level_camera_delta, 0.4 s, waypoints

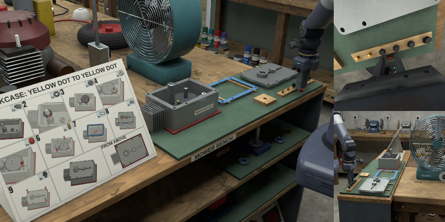R 518 615 1341, 0 100 1, 75 0 66, 27. Base. Camera 653, 0 48 88, 100 0 0

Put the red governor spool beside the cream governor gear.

R500511498 B500500500
